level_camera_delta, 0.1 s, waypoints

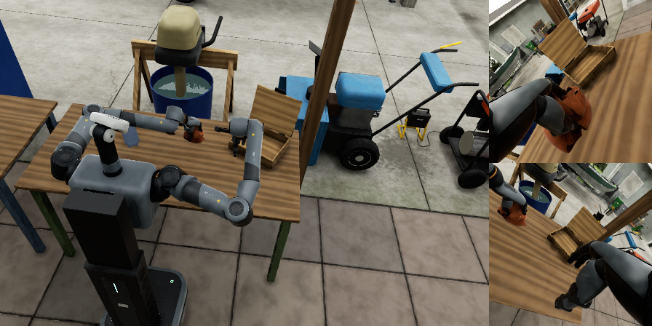R 56 1122 1163, -2 100 -8, 28 8 96, 73, tips 16 2 124, 28 91 125, 6 91 125, -17 91 121. L -165 1290 1411, 2 100 1, -70 2 -72, 12, tips 17 -32 124, 25 -60 125, 6 -61 125, -13 -55 121. Base. Camera 1524, 5 72 69, 100 -7 0

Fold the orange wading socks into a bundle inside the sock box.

R503499496500501500501t500500500i500500500m500500500r500499500 L493500503500499500499t500499500i500500500m500500500r500501500 B500500489
